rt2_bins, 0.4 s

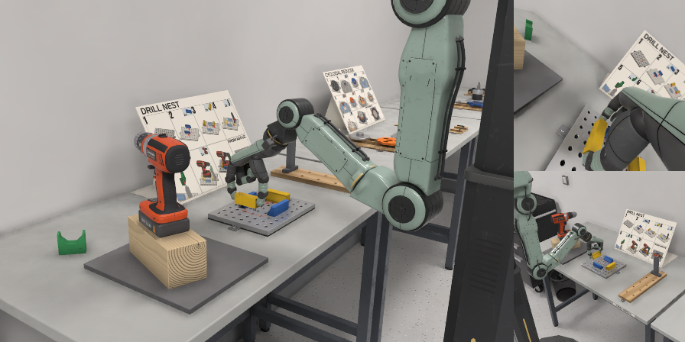R 502 22 59, 0 0 -100, 100 9 0, 41, tips 20 15 149, 19 96 150, 8 54 75, -13 52 67. Base. Camera -328 995 527, 61 -74 -30, -77 -64 2

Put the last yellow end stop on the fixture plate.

0 127 129 117 128 126 130 198 128 128 128 128 128 128 128 128 128 128 128 128 128 128 128
